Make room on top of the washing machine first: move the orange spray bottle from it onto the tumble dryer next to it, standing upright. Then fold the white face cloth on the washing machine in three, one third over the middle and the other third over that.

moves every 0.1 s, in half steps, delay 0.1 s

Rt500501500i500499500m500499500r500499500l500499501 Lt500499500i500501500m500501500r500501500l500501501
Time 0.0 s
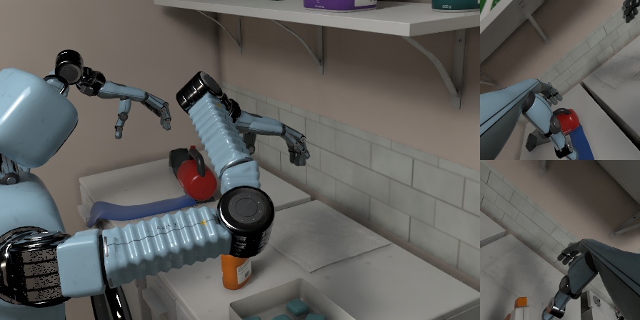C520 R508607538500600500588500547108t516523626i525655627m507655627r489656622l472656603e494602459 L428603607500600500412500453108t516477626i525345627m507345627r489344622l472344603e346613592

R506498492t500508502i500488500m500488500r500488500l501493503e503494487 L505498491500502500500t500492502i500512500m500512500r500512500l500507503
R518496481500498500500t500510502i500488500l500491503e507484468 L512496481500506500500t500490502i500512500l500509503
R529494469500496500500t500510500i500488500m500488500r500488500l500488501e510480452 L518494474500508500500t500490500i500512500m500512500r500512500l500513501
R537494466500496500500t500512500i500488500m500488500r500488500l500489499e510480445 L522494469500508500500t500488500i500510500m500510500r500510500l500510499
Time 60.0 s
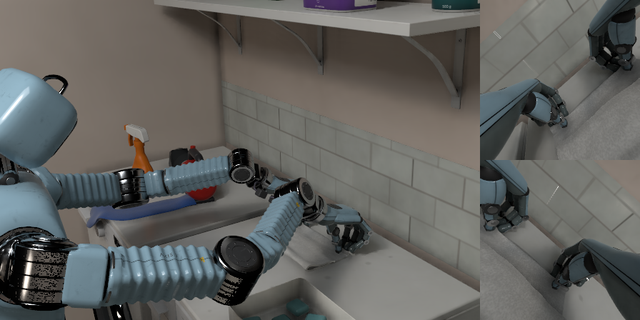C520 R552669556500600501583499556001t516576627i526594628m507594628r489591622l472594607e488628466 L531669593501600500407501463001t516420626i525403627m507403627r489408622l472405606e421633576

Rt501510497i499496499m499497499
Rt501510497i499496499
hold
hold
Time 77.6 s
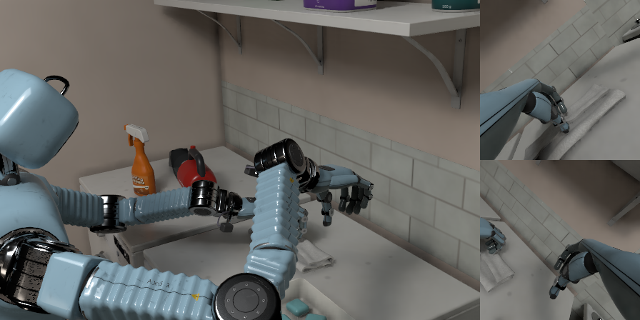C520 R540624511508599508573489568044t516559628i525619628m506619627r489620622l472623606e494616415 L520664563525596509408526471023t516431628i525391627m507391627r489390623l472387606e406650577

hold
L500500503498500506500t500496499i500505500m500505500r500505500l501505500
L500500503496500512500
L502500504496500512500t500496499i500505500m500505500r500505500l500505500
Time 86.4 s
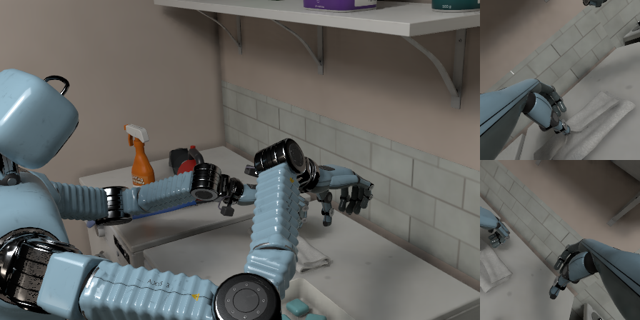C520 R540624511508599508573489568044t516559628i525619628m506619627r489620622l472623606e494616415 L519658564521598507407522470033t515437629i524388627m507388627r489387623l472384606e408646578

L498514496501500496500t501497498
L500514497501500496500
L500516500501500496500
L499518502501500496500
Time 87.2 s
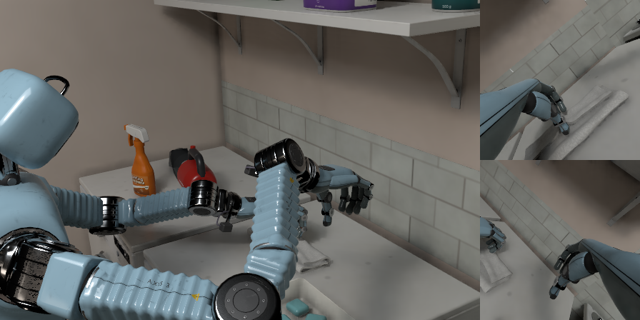C520 R540624511508599508573489568044t516559628i525619628m506619627r489620622l472623606e494616415 L520664564526596509409527470030t516434627i524388627m507388627r489387623l472384606e405651577

L503502502
L505500504
L508498503
L508498503
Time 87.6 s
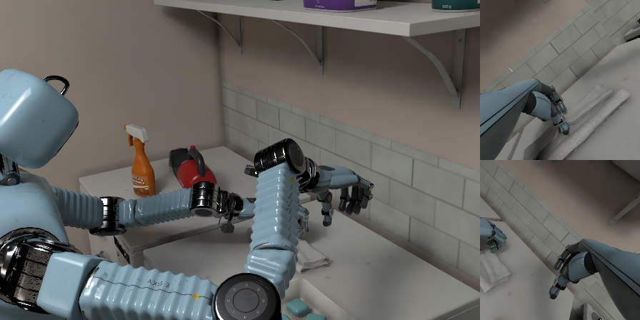C520 R540624511508599508573489568044t516559628i525619628m506619627r489620622l472623606e494616415 L521665564526596509409527470030t516434627i524388627m507388627r489387623l472384606e406651576

L508500503
L506500502
hold
hold
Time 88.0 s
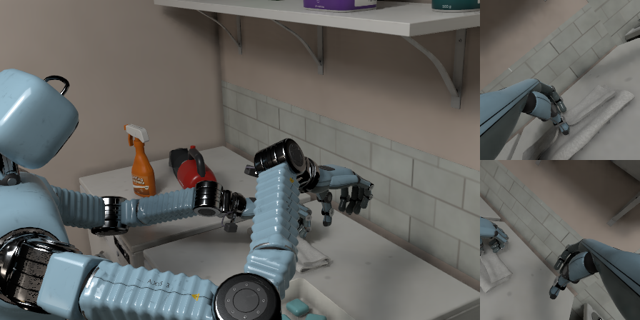C520 R540624511508599508573489568044t516559628i525619628m506619627r489620622l472623606e494616415 L522665565526596509409527470030t516434627i524388627m507388627r489387623l472384606e407651576

hold
L500502500498500503500t500496502i500505500m500505500r500505500l500505500
L498504499498500506500t500495501
L498502499498500509500t500493499i500505500m500505500r500505500l500505500
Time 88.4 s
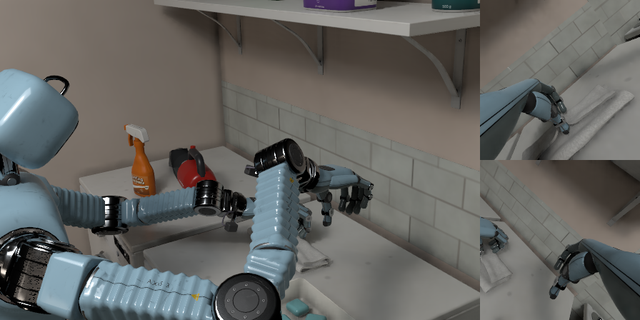C520 R540624511508599508573489568044t516559628i525619628m506619627r489620622l472623606e494616415 L522665565524597508408526470025t516431628i525391627m507390627r489390623l472387606e407650576

L497502500498500509500i500505500m500505500r500505500l500505500
L499502502i500505500m500505500r500505500l500505500
L500500500i500505500m500505500r500505500l500505500
Li500505500m500505500r500505500l500505500
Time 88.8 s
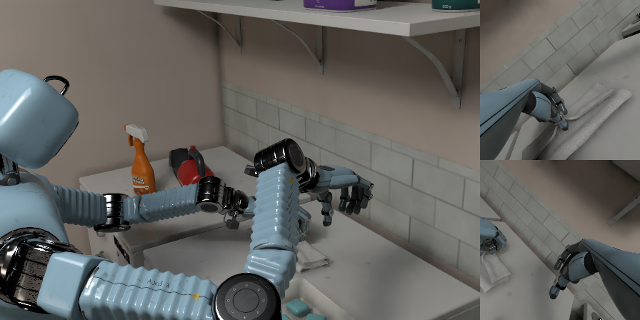C520 R540624511508599508573489568044t516559628i525619628m506619627r489620622l472623606e494616415 L522666565520598507407521470011t516425627i525398627m507397627r489397623l472394606e408649576

Li500505500m500505500r500505500l500505500
Lt500495499i500505500m500505500r500505500l500505500
Lt500495500i500505500m500505500r500505500l500505500
Li500504500m500505500r500505500l500506500
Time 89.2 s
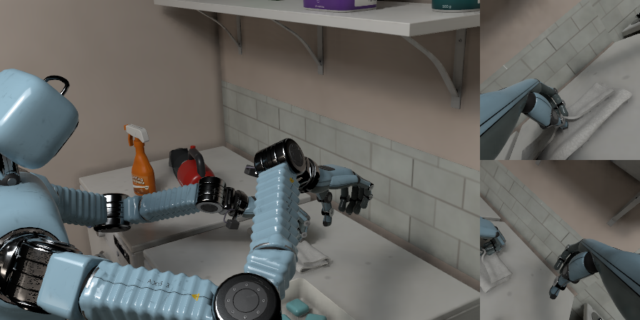C520 R540624511508599508573489568044t516559628i525619628m506619627r489620622l472623606e494616415 L522666565520598507407521470004t516423626i525403627m507403627r489402623l472400606e408649576

Lt500501500i500505500m500505500r500505500l501506500
Lt500497499i500505500m500506500r500505500
Lt500497499i500505499
Lt500494499i500501499m500502499l500501500
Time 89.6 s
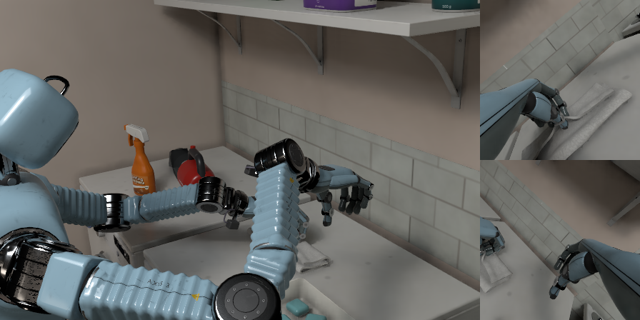C520 R540624511508599508573489568044t516559628i525619628m506619627r489620622l472623606e494616415 L522666565520598507407521470000t516424627i525407628m507407628r489409623l473406606e408649576

L500498500499500502500t500491497i499502498m499502498
L500496500t501490497i499503499m499503498
L502492501499500504500
L503488502498500506500t501491497
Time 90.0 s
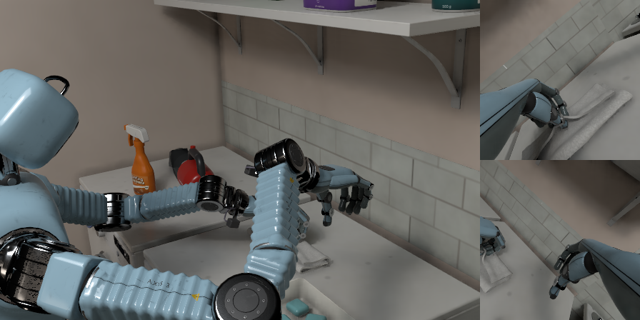C520 R540624511508599508573489568044t516559628i525619628m506619627r489620622l472623606e494616415 L522665565518598506407519470000t516422627i525407627m506406628r489410623l473407606e409648576

L504486501498500506500
L505486504498500509500
L506486505497500510500
L509486505497500508500
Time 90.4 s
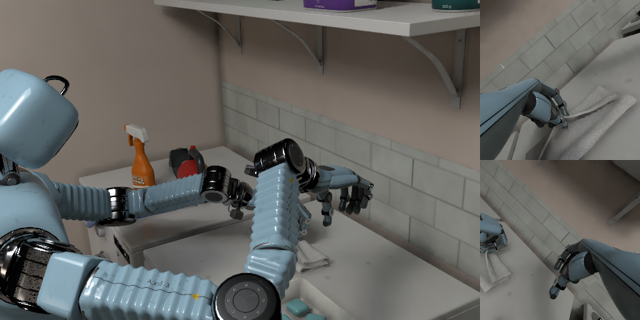C520 R540624511508599508573489568044t516559628i525619628m506619627r489620622l472623606e494616415 L523663565513599504406514469000t516422627i525407627m506406628r489410623l473407606e412645577

L509488505497500508500
L510488503498500509500
L512490504498500509500
L512492507498500509500
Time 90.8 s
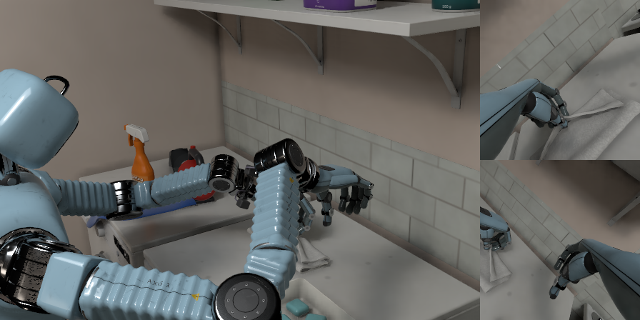C520 R540624511508599508573489568044t516559628i525619628m506619627r489620622l472623606e494616415 L525661566506600502405506469000t516422627i525407627m506406628r489410623l473407606e416640576

L512492507497500508500
L512494507498500506500
L509494507499500504500
hold
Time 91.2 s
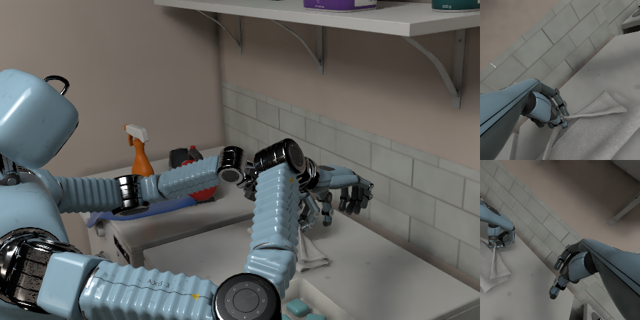C520 R540624511508599508573489568044t516559628i525619628m506619627r489620622l472623606e494616415 L528659568500600500405500469000t516422627i525407627m506406628r489410623l473407606e421636575

L500498500
hold
hold
hold
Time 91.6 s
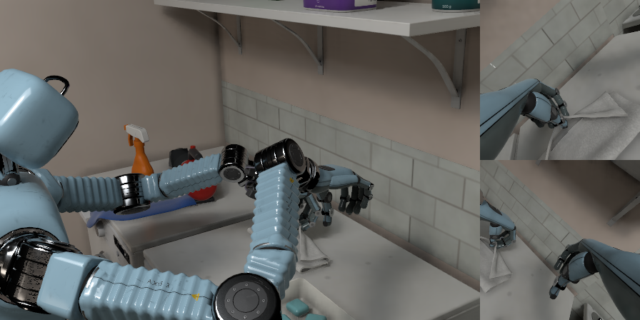C520 R540624511508599508573489568044t516559628i525619628m506619627r489620622l472623606e494616415 L528659568500600500405500469000t516422627i525407627m506406628r489410623l473407606e421636575

hold
hold
hold
L505498504499500502500
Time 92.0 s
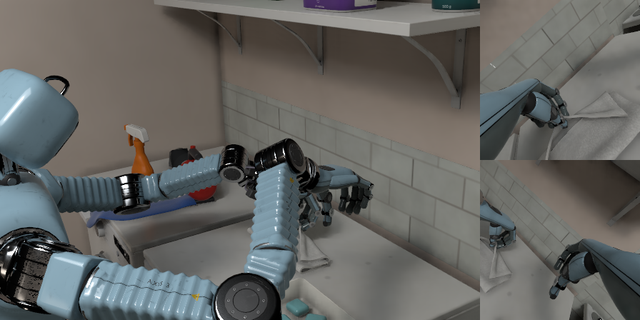C520 R540624511508599508573489568044t516559628i525619628m506619627r489620622l472623606e494616415 L528659568500600500405500469000t516422627i525407627m506406628r489410623l473407606e421636575

L511498506498500503500
L514498508499500504500
L517498508499500504500
L518502509499498504500
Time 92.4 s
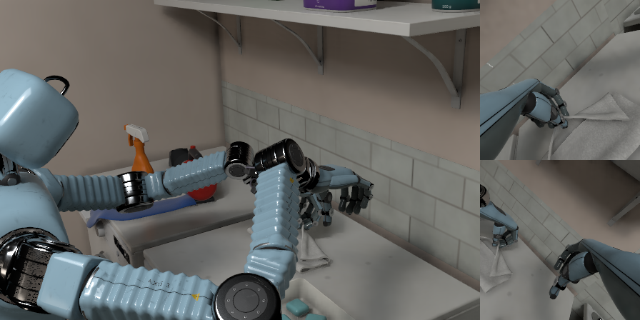C520 R540624511508599508573489568044t516559628i525619628m506619627r489620622l472623606e494616415 L531659569497600499405497469000t516422627i525407627m506406628r489410623l473407606e425633573

L520502510499500504500
L519504508499500504500
L519504508499500504500
L517506508
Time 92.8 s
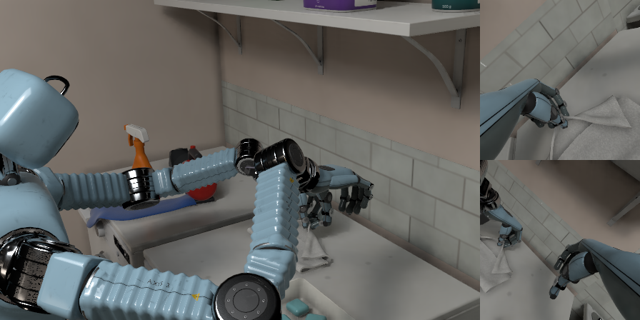C520 R540624511508599508573489568044t516559628i525619628m506619627r489620622l472623606e494616415 L535660571493600498405493469000t516422627i525407627m506406628r489410623l473407606e428631571

L517508508499500502500
L515512510
L514514508500500503500
L509516507
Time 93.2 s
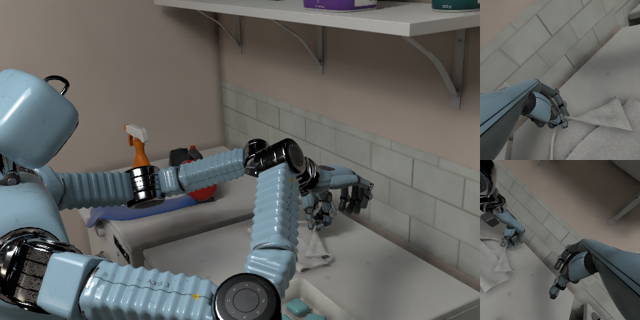C520 R540624511508599508573489568044t516559628i525619628m506619627r489620622l472623606e494616415 L539663573490599497405490470000t516422627i525407627m506406628r489410623l473407606e433628567

L508516506
L508514506
L508510503
hold
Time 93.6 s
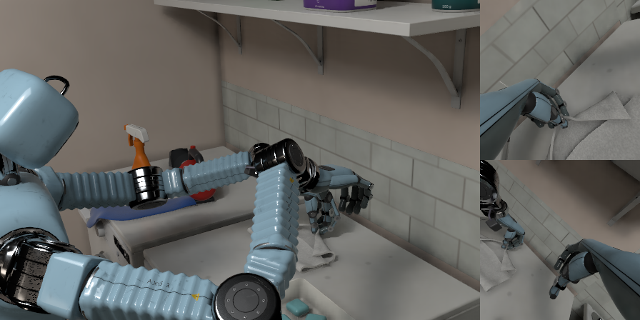C520 R540624511508599508573489568044t516559628i525619628m506619627r489620622l472623606e494616415 L541666575490599497405490470000t516422627i525407627m506406628r489410623l473407606e435628565

hold
hold
hold
hold
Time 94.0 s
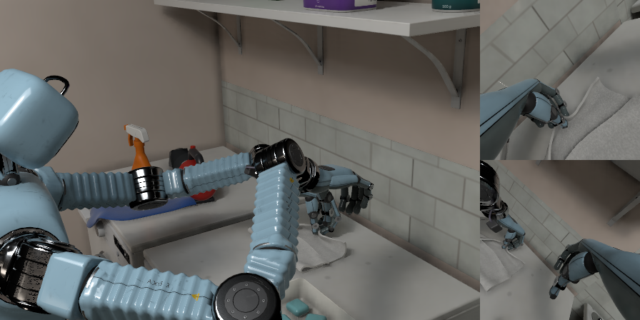C520 R540624511508599508573489568044t516559628i525619628m506619627r489620622l472623606e494616415 L541666574490599497405490469000t516422627i525407627m506406628r489410623l473407606e435628565

hold
hold
hold
hold
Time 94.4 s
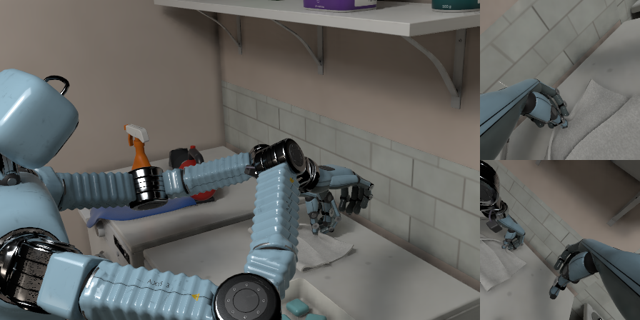C520 R540624511508599508573489568044t516559628i525619628m506619627r489620622l472623606e494616415 L541666574490599497405490469000t516422627i525407627m506406628r489410623l473407606e434628565

hold
hold
hold
hold
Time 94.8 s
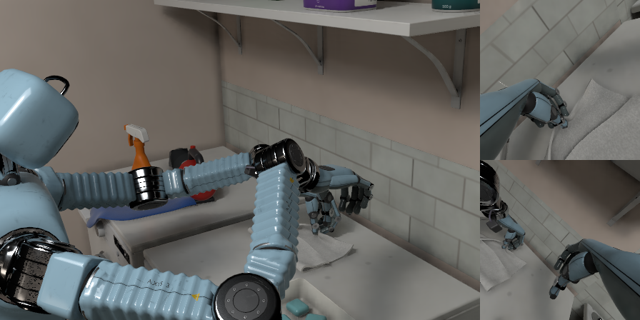C520 R540624511508599508573489568044t516559628i525619628m506619627r489620622l472623606e494616415 L541666575490599497405490469000t516422627i525407627m506406628r489410623l473407606e434628565

hold
hold
hold
hold
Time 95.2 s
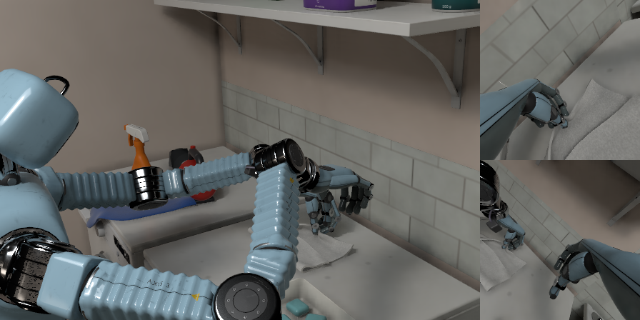C520 R540624511508599508573489568044t516559628i525619628m506619627r489620622l472623606e494616415 L541666575490599497405490469000t516422627i525407627m506406628r489410623l473407606e434628565

hold
hold
hold
hold
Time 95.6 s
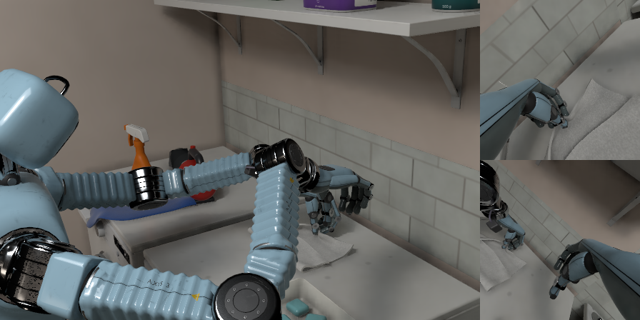C520 R540624511508599508573489568044t516559628i525619628m506619627r489620622l472623606e494616415 L541666575490599497405490469000t516422627i525407627m506406628r489410623l473407606e434628565

hold
hold
hold
hold
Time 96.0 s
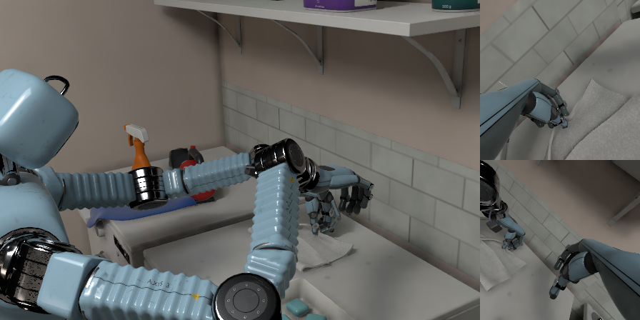C520 R540624511508599508573489568044t516559628i525619628m506619627r489620622l472623606e494616415 L541666574490599497405490469000t516422627i525407627m506406628r489410623l473407606e434628565

hold
hold
hold
hold
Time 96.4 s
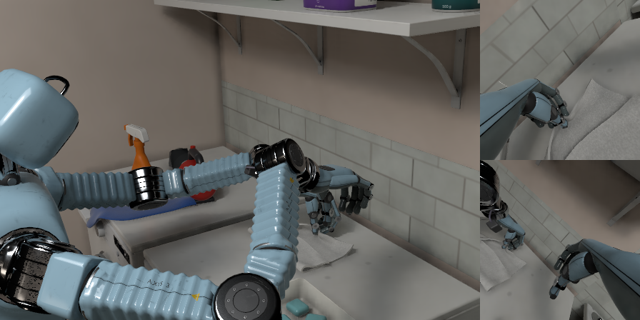C520 R540624511508599508573489568044t516559628i525619628m506619627r489620622l472623606e494616415 L541666574490599497405490469000t516422627i525407627m506406628r489410623l473407606e434628565

hold
hold
hold
hold
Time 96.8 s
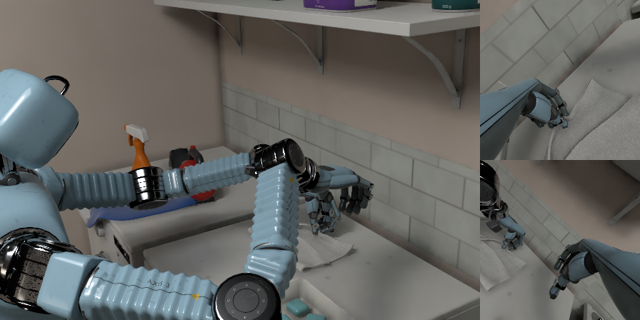C520 R540624511508599508573489568044t516559628i525619628m506619627r489620622l472623606e494616415 L541666574490599497405490469000t516422627i525407627m506406628r489410623l473407606e434628565

hold
L499502502501500496500
L498502503502500491500
L498504503503498490500
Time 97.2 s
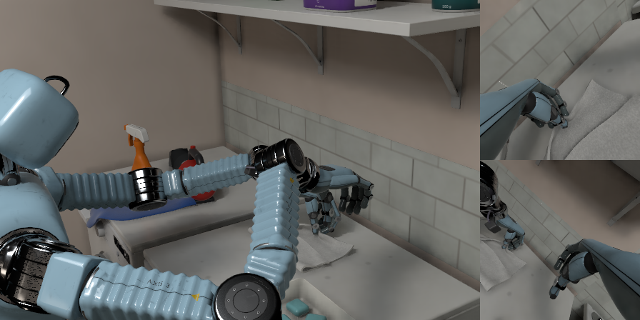C520 R540624511508599508573489568044t516559628i525619628m506619627r489620622l472623606e494616415 L541667575494600498405493469000t516422627i525407627m506406628r489410623l473407606e433630566

L499504502504500488500e480516515
L500504500504500488500
L500502500503500490500
L498502499501500493500
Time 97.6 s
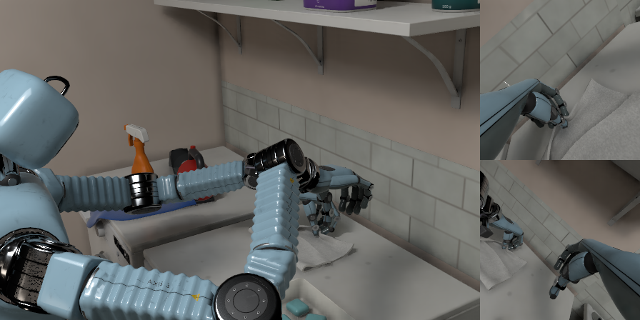C520 R540624511508599508573489568044t516559628i525619628m506619627r489620622l472623606e494616415 L541667575502600501405502469000t516422627i525407627m506406628r489410623l473407606e429634568

hold
hold
hold
hold
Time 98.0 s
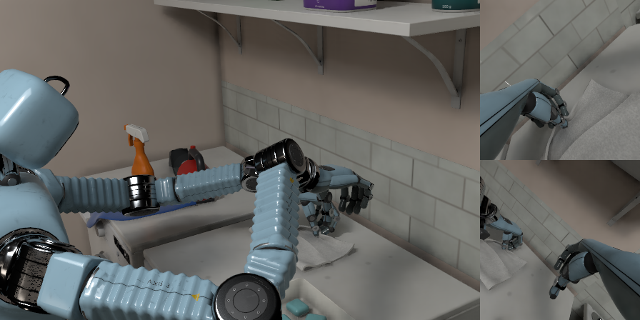C520 R540624511508599508573489568044t516559628i525619628m506619627r489620622l472623606e494616415 L541667575504600501405504469000t516422627i525407628m506406628r489410623l473407606e429634569

hold
L497498500502500497500i499503499r500499500
L496496499503500492500t500499500i500495500m500496500r500492501l499492501
L494496498504500488500t500510501i501482500m500485500r500481501l499483502
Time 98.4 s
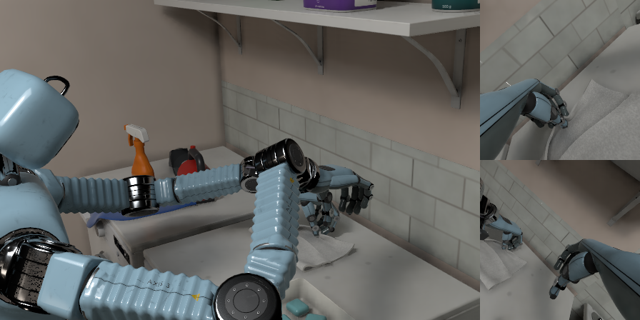C520 R540624511508599508573489568044t516559628i525619628m506619627r489620622l472623606e494616415 L541667575506600502405507469000t516422627i525406627m506405628r489408623l472405607e427636569

L493494499504500485500t500517501i501478500m500482500r500477500l499477500
L494496501504500488500t500518501i499481500m500484500l501481499
L496496499503500490500t500509500m500488499r500488499l501487498
Lt500505501r500493499
